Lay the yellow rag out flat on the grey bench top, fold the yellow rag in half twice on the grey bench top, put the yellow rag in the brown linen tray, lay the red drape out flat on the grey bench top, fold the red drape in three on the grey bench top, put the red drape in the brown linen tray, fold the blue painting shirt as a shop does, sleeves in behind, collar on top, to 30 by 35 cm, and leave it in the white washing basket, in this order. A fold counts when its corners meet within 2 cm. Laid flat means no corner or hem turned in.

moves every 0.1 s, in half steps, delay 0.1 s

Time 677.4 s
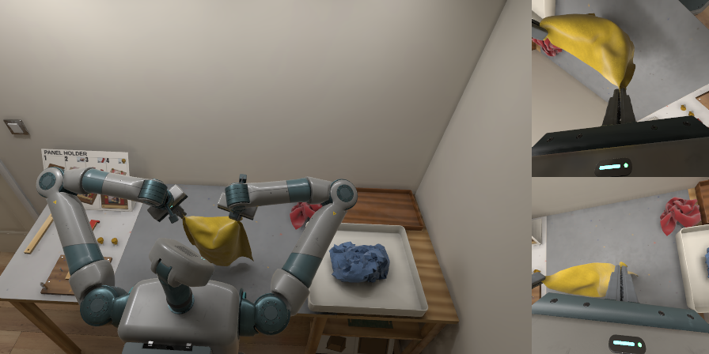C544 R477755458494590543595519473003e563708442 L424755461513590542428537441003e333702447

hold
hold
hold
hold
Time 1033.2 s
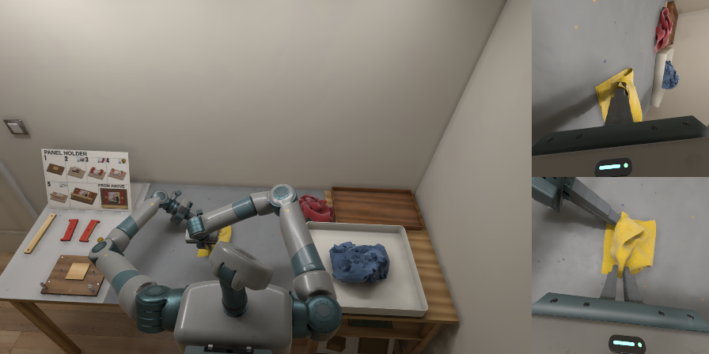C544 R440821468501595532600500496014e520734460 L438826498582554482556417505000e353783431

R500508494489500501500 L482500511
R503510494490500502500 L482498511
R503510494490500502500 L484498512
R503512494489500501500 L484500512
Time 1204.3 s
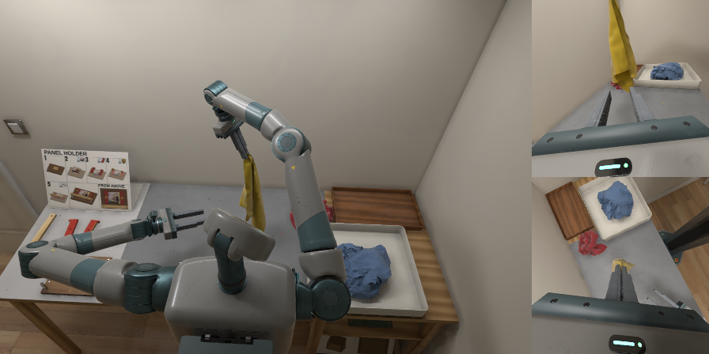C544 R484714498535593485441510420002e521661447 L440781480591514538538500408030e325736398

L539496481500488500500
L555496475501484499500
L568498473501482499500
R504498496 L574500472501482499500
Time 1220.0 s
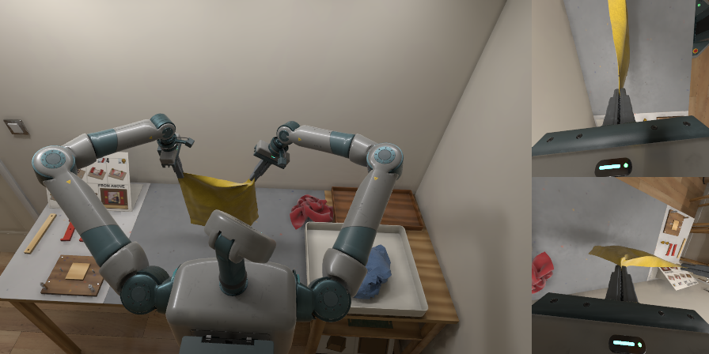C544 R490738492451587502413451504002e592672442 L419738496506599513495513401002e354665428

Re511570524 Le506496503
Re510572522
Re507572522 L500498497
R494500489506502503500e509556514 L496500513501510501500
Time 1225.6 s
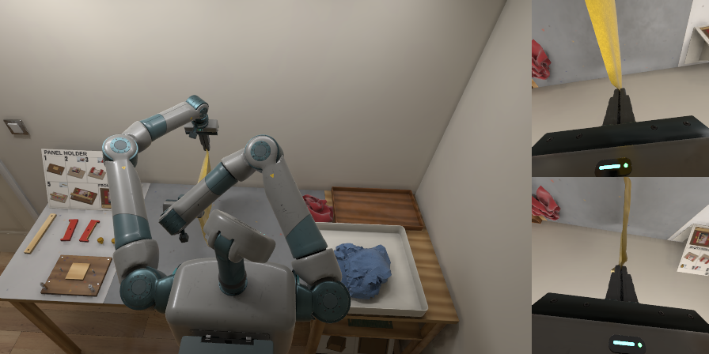C544 R436740471504553585400500504002e501662440 L439742543501597526400500505002e388676456

R516494503497494500500 L499492499500494500500
R530488511497486500500 L493488502497486500500
R553480522494474500500 L487478505494476500500
R573476526494464500500 L485474508493466502500
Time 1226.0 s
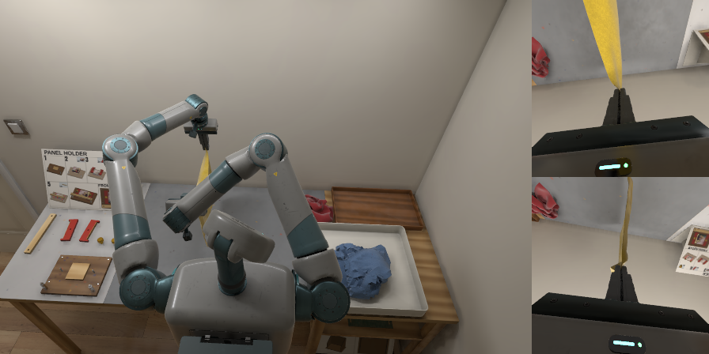C544 R438739472500554584400500500002e505661441 L438741544501597525400500500002e389676456

R591470528494458500500 L485470505493458502500
R596468525494456500500 L485468502493454502500
R596466525494454500500e709490511 L486468501493454499500
R592468527496454499500 L487468499493454499500
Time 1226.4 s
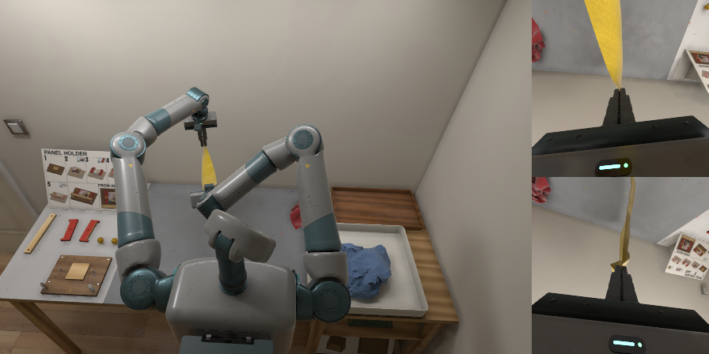C544 R452735477481556580403500477002e531657446 L435737545495598520403500478002e394674457

R592468527499454499500e713508483 L491468498494454497500
R593470525499456499500 L497468494494456497500
R596468528500456500500e710524450 L504466487496456496500
R598466529499456501500 L509466478494458495500e536488503
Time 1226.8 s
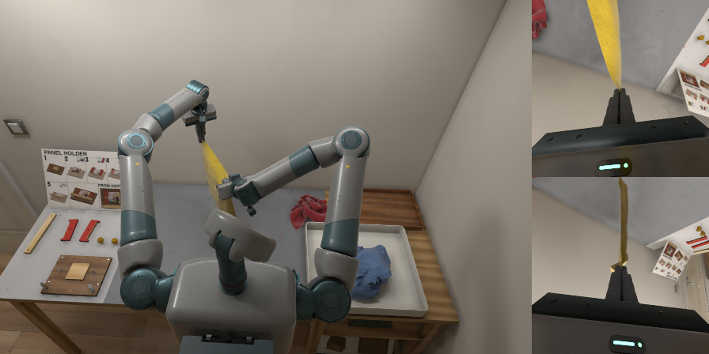C544 R467730482462558572411500454002e565657445 L433732545492599515411500454002e400673458

R596466531500456503500 L513466465494458495500
R596468528499456504500e664520414 L516466455494458495500
R595472524499458504500 L517466445493458496500
R590472520500458503500 L517466443493460496500
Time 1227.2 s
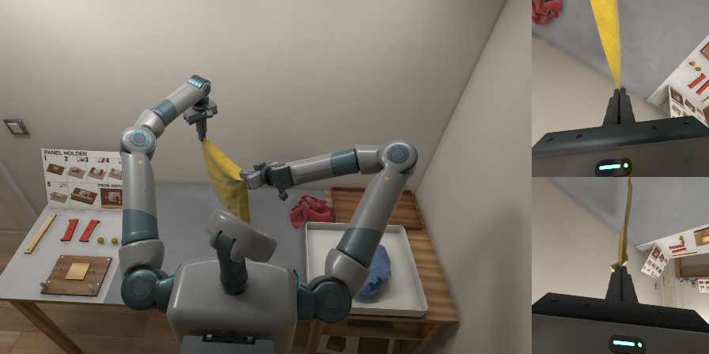C544 R483725487445558560425499433002e596660433 L436727540492599510425500434002e402669457

R574474513501464501500e557456414 L514470446496466496500
R559474510503472500500e524448429 L513476453497472497500
R544476505503478500500 L509480460497476497500
R536478505503482497500 L510484463497478497500
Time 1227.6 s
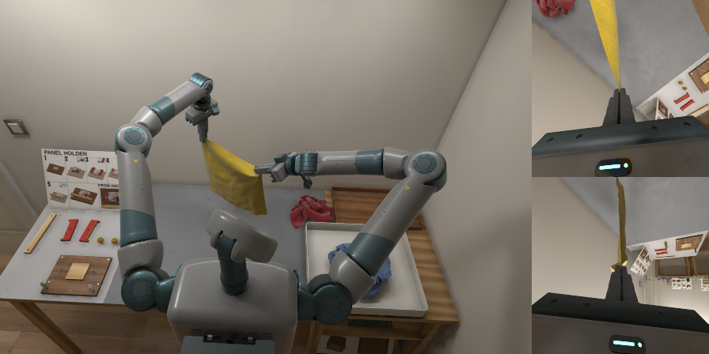C544 R495722489434558548440498420002e609656418 L438723532492599506439500421002e400664454

R537480504503482497500 L511484461497478497500
R550478499503474494500e578614506 L516480447498472496500
R563474493504466493500 L522474431498464496500
R573470491507460493500 L528470412497458494500
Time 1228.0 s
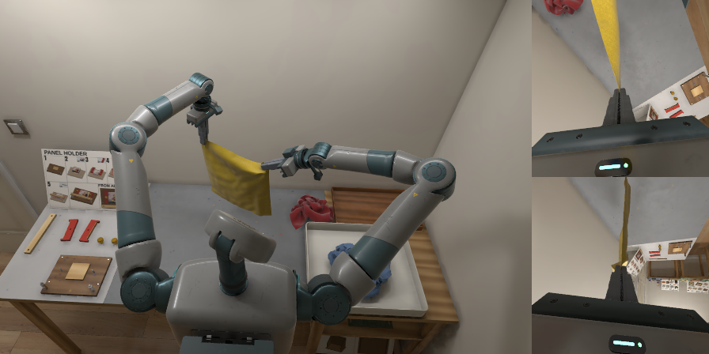C544 R502719491431559542449501414002e616661414 L440720526493600504450500413002e398661452

R574468487508458494500 L532468399497456494500e471458463
R569468490508458494500 L532470391497456492500
R562468491508460494500 L531474388497458492500
R555470493508462494500 L531476385497460492500
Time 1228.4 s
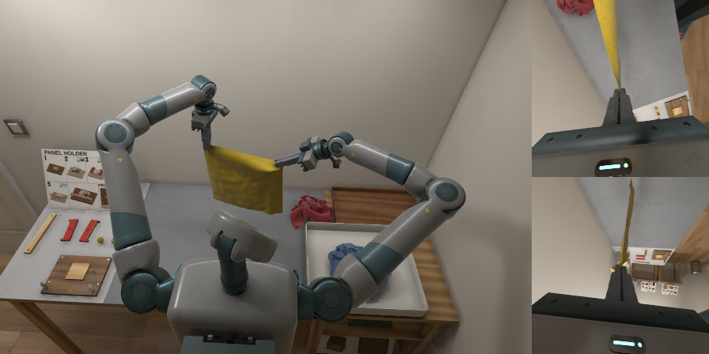C544 R516713489425560526472507404002e628681413 L446715508496600502475501403002e390652444

R548474495507466495500 L530476390497464492500e472462456
R536480493506474497500 L525480410498472493500
R524486492503482497500 L518484435497480494500
L510490463
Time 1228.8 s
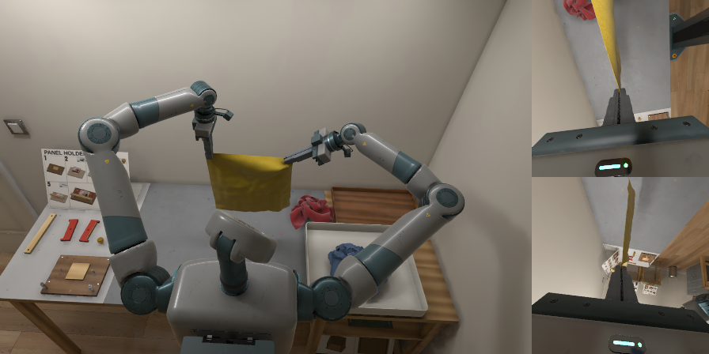C544 R523710488422561516488510401002e629685414 L451712493499600501492501400002e386646437

R503496497501494499500
hold
L498498496
hold
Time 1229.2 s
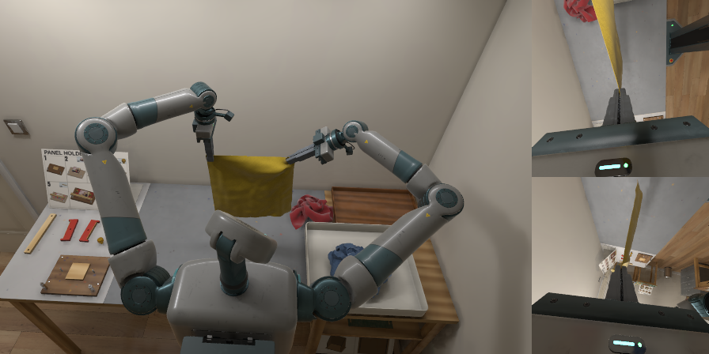C544 R523710489422561514490510401002e628685414 L451711491500600499495499400002e386646436

R498496496
hold
hold
R494498497 L494498497
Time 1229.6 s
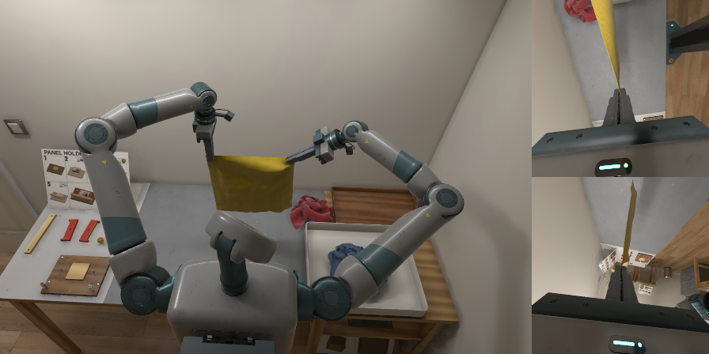C544 R523709488422561514490511401002e628685414 L452711491500600500495500400002e386646436

hold
hold
hold
hold
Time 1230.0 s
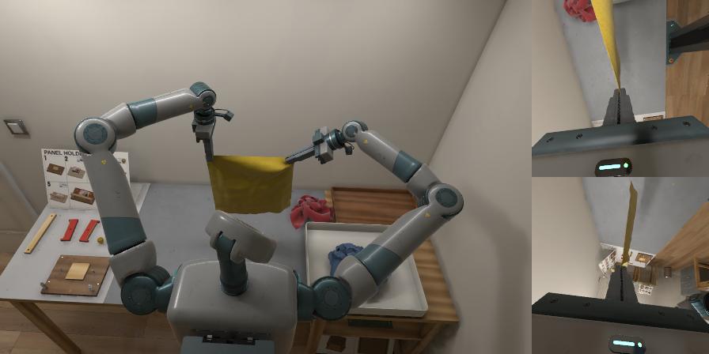C544 R523709488422561514490511401002e628685414 L451711491500600500495500400002e385646436

hold
hold
B497502500
B489506500
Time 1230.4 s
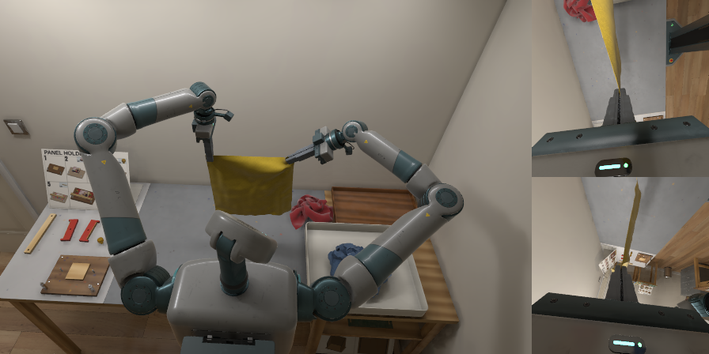C544 R523709488422561514490511401002e628685414 L451711491500600500495500400002e385646436

B478511500
R492492488 B468516500
B459520499
B451524499
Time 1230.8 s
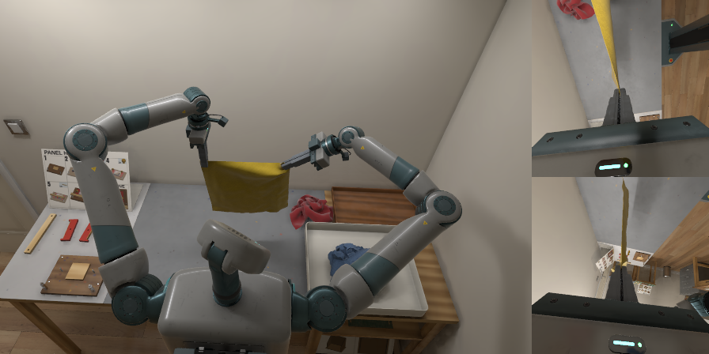C544 R516709476422561514490511401002e621684401 L444711478500600500494500400002e377646423

B446527499
B443529499
L499502501500498500500 B442530499
L497500500 B442530500
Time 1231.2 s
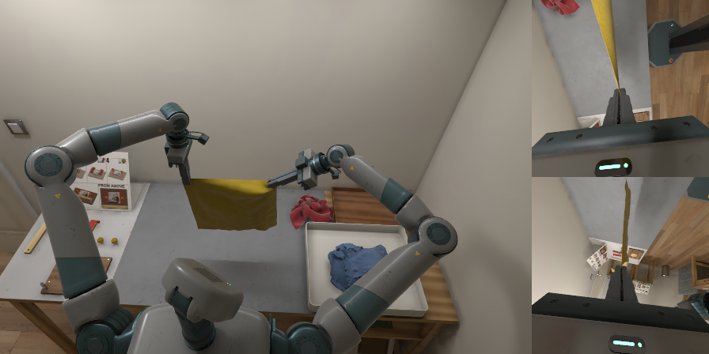C544 R504709455422561514490511401002e611685383 L433711457500600500494500400002e368646406

B443529500
B447526499
B453523499
B461520500
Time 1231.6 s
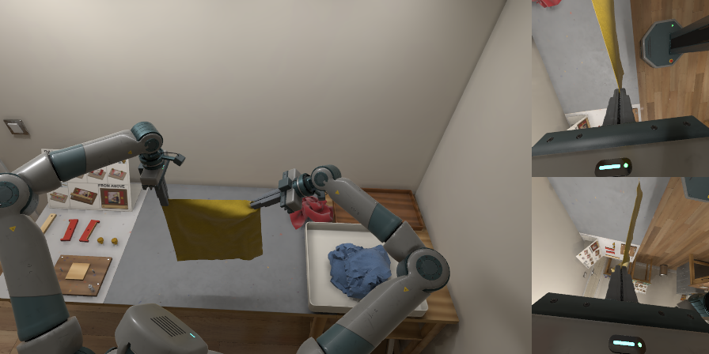C544 R491709431423562515490511401002e598685360 L419711434500600500495500400002e355646383

B470516500
B480510500
B490505500
hold
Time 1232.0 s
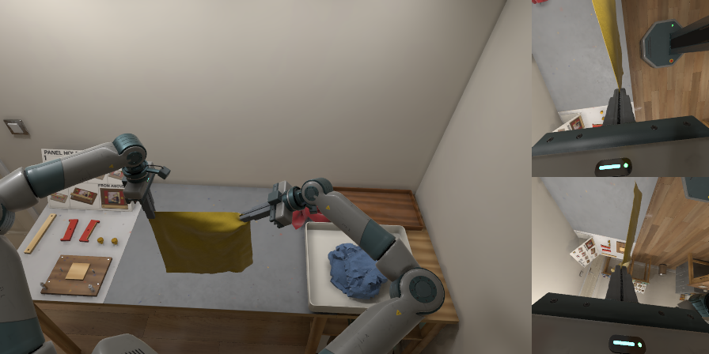C544 R484709420423562515490511401002e590685347 L412711423500600500495500400002e348646370

hold
hold
hold
hold
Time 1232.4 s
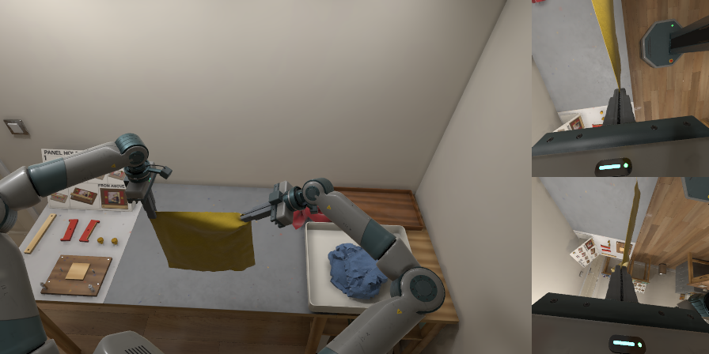C544 R485710421422561514490510401002e590685346 L413712424500600499495499400002e347646369

hold
hold
hold
hold
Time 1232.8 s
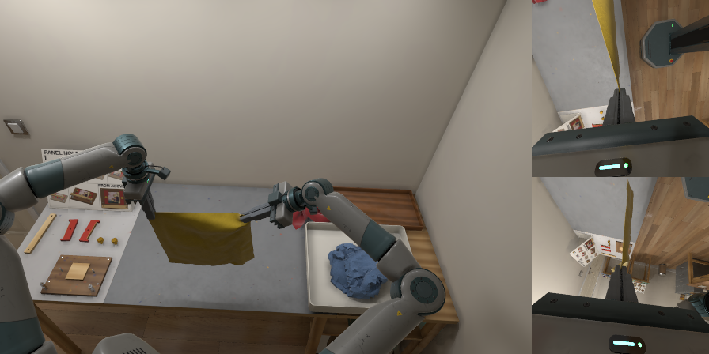C544 R485709420422561515490511401002e590685346 L413711423500600500495500400002e347646369

hold
hold
hold
hold
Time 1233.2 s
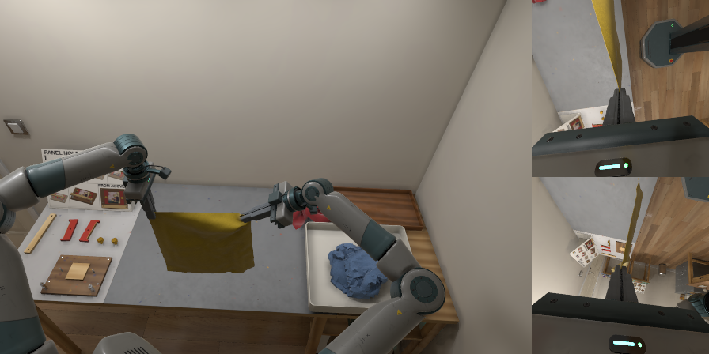C544 R485709420422561515490511401002e590685346 L413711423500600500495500400002e347646369

R499500499 L499502499
R499510499e497512506 L499510499e503514506
R497524497e497526506 L499524499e503528506
R497540497e497542506 L497540497e503544506
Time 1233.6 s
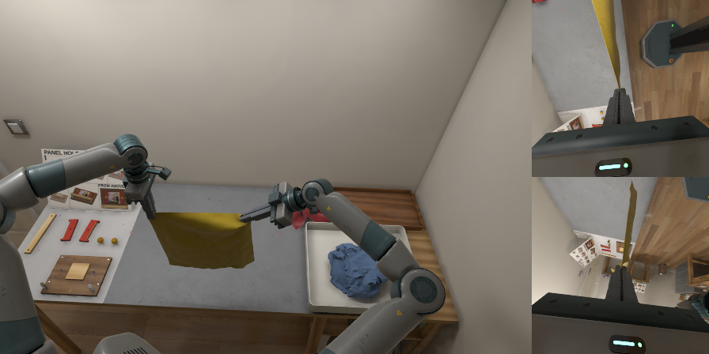C544 R485711420422561514490511401002e590686346 L413713423500600500495500400002e347647369

R497554497e499554504 L497554497e503556506
R499564499e499562504 L497564497e502562507
R500562497e499562504 L497562497e502562507
R500556497e499558504 L498558496e503560506
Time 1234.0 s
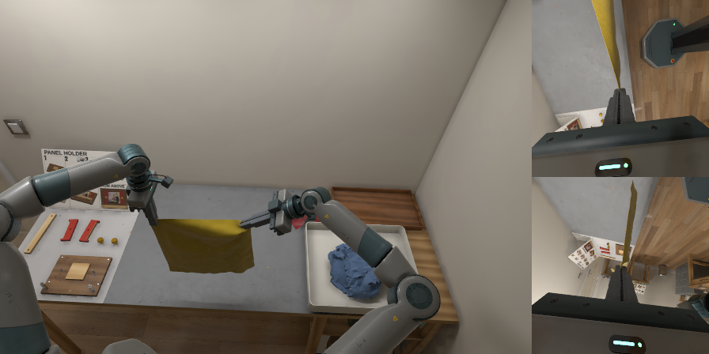C544 R485721421422561515490511401002e590695346 L413723423500600500495500400002e347656370

R498552496e497556506 L498554496e504558504
R498552496e496556504 L498552496e504558504
R497554497e497558506 L497554497e504560504
R497556497e497558506 L499554499e503560506
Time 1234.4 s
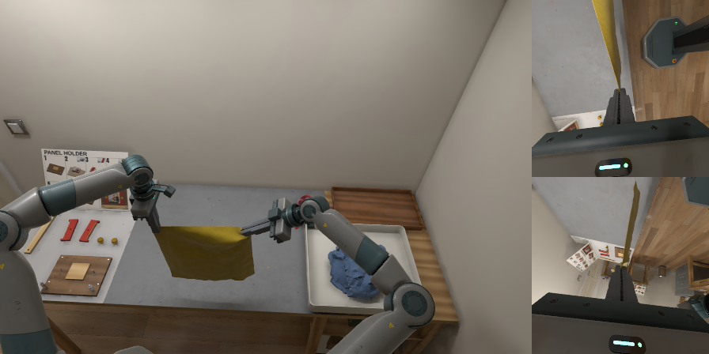C544 R485729420422561515490511401002e590702346 L413731423500600500495500400002e346663369

R497552497e497556506 L499552499e504558504
R497552497e497556506 L499552499e504558504
R500550497e496556504 L498552496e504558504
R500546497e496554504 L498546496e506556503
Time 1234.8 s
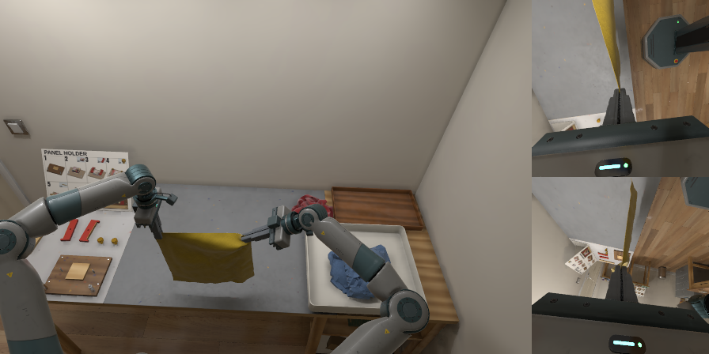C544 R485738420422561515490511401002e590711346 L413740423500600500495500400002e347672370

R499532499e495544506 L498534496e506548503
R497516497
R497504497
hold
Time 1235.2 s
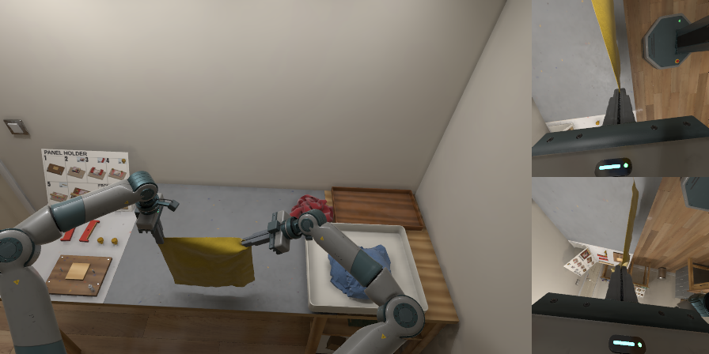C544 R485743420422561514490511401002e590718346 L413745423500600500495500400002e347680369

hold
hold
hold
hold
hold
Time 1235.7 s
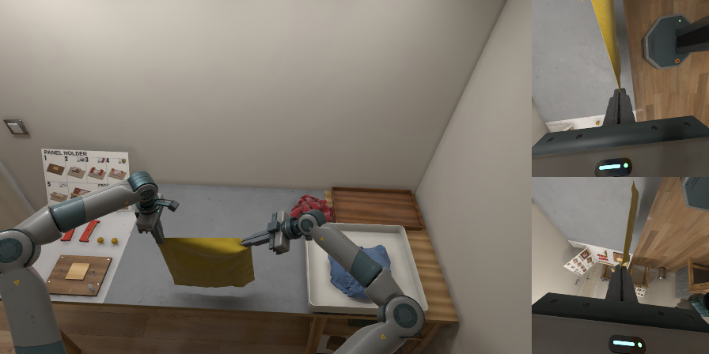C544 R485743420422561514490511401002e590719346 L413745423500600500495500400002e347680369

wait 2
R498500496
R498504487 L497504489
R499512477500498500500 L496512478
R498528460497498500500 L494524462
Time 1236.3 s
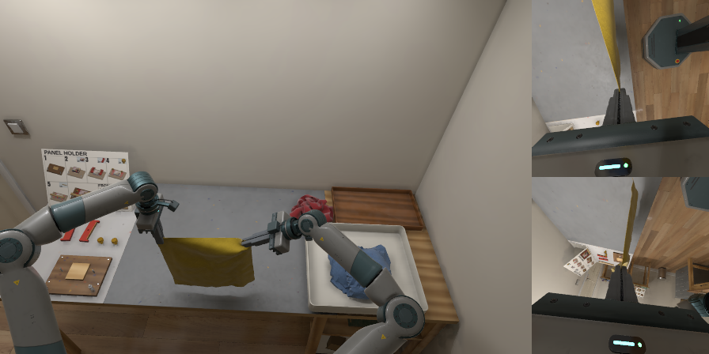C544 R485743420422561515490511401002e590719345 L413746422500600500495500400002e346680369

R499542450496496502500 L494536454500498500500
R501552460494498500500 L493548464
R499554483493498502500 L495554482496498499500
R499546518492502500500 L498548517490498499500e513528531
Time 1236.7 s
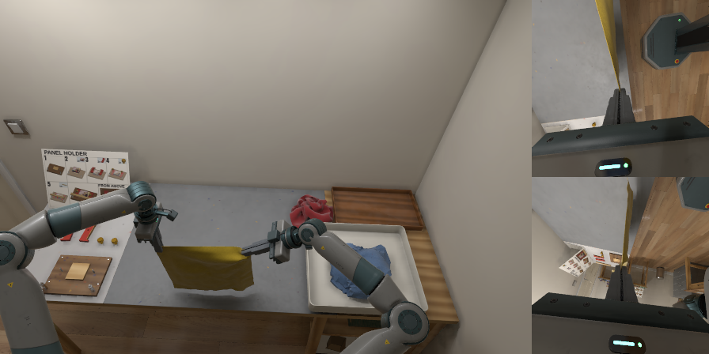C544 R485749414422561513491509401002e593722343 L412750417500600500495500400002e343681368

R498534547492504500500 L499538545486500501500
R499526564492506500500e472504542 L499530561484500499500
R501524571492506500500 L499524564486500501500
R501524571492508500500 L497524565489500501500
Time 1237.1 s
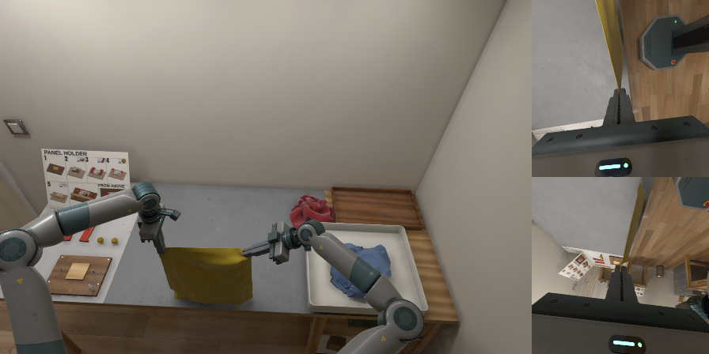C544 R485756421422561511489503401002e590725348 L412758424500600492496492400002e347687375

R502524569493508502500 L499526567489500501500
R503528568494508500500 L500532568490500502500
R505532566494506500500 L503536568492500500500
R503536562494506500500 L502540566493500502500
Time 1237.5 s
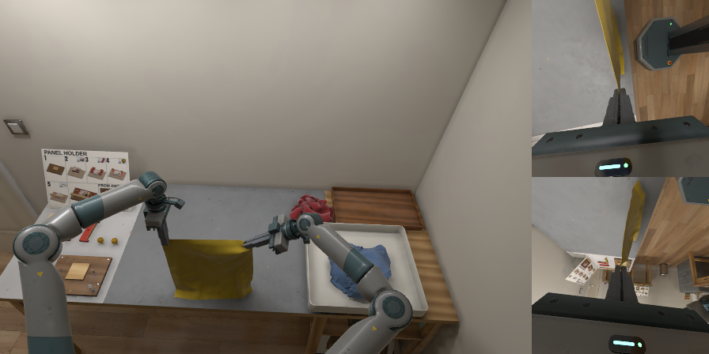C544 R485761432422561511485499401002e585727355 L413763435500599485496485401002e355694383

R500540559494506500500e465518541 L502542564494500500500e561550542
R500544557494506500500 L500546559494500500500
R500548554 L501548555
R502542542497504500500 L501542541497500500500
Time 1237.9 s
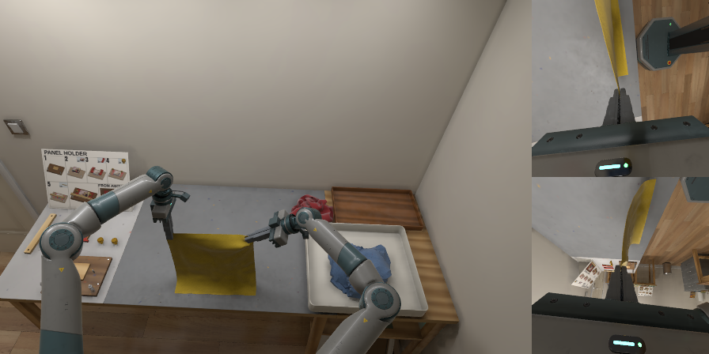C544 R486767441422561511483495402002e581729360 L413769444500598481496481402002e362700388

R500532530 L501532528
R501518514
R499506504 L499506504
hold
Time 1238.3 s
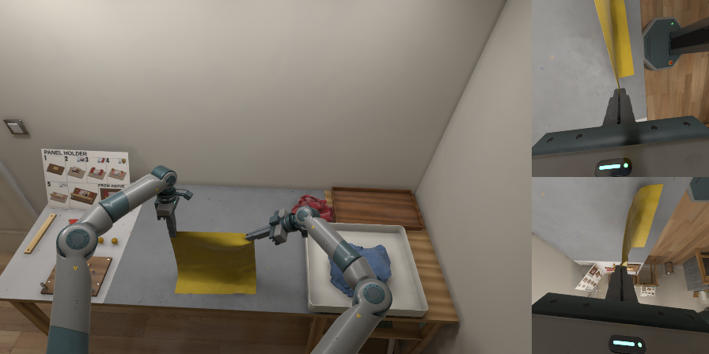C544 R486773448422561511481494402002e578733364 L414775450500598480496480402002e367706392

hold
hold
hold
hold
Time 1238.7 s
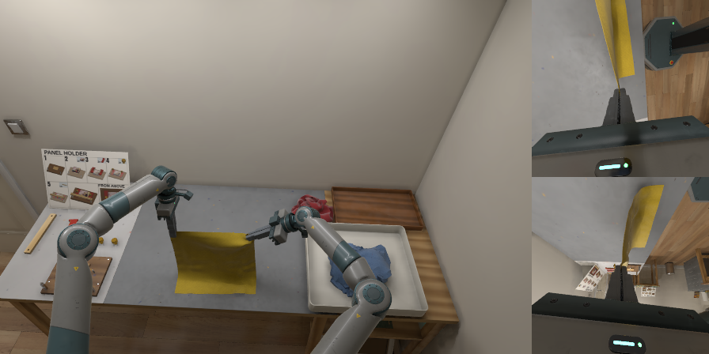C544 R486773448422561511481494402002e578733364 L414775451500598480496480402002e368706392

L498498496
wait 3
R499502507 L499506504
R501510517 L499514513
R504524531501498499500 L500528527503500500500
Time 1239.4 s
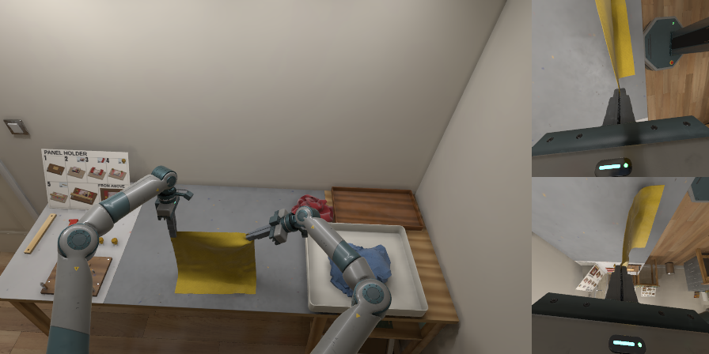C544 R486774449422561511481494402002e577733365 L414776451500598480496480402002e368707392

R508536542 L499540540504500498500
R508544548504496498500 L499548545508498497500
R507548549507494498500 L501552547511498497500
R508552548510492498500 L501552544515498495500
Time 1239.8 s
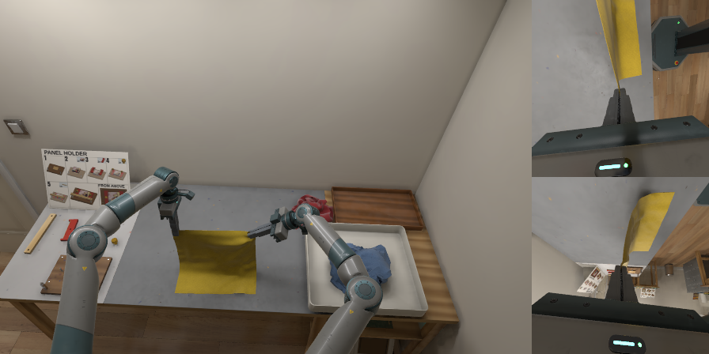C544 R488781457422561510484496401002e572738370 L414783459501599483496483402002e372713395

R505554545513490498500 L499554543518500495500
R505558542517488496500e454536536 L498554541524500492500
R502556542520488496500 L496554540528500490500
R499552534522484496500 L499550531533498487500e443504491
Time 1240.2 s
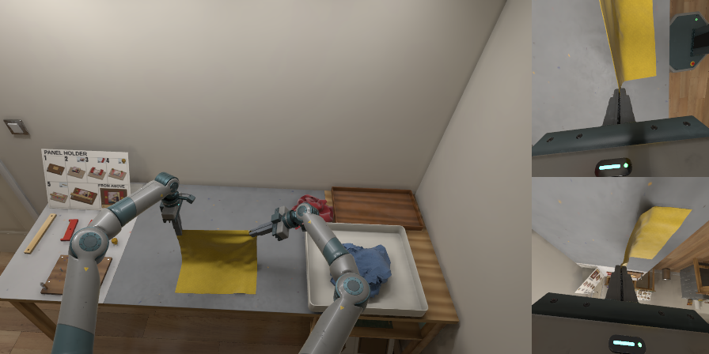C544 R489790464421561510490504401002e566744375 L415793466505600494496494400002e368717396

R498546526527482494500 L498546520535498486500
R498538509529478494500 L499536504535498486500
R500528492531478496500 L498528490535498486500
R499520475531476496500 L500520476533498487500
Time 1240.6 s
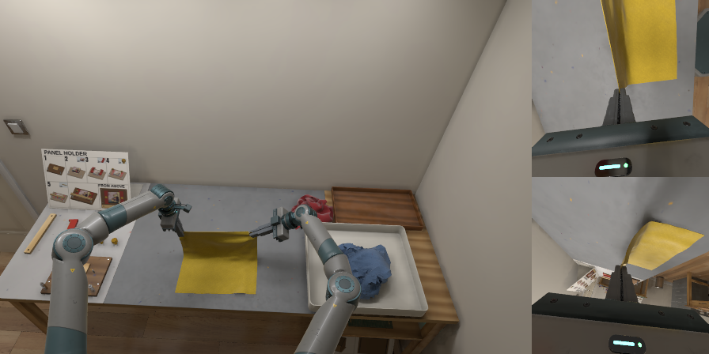C544 R488797467422561511502519402002e563749377 L415800469512598513497514401002e356715392

R500514465531476496500 L503516464532500489500
R499512456531476496500 L502512456529500489500e429488468
R499512453531476496500 L499510450528500490500e429498471
R501512452531476496500 L498512449526500489500
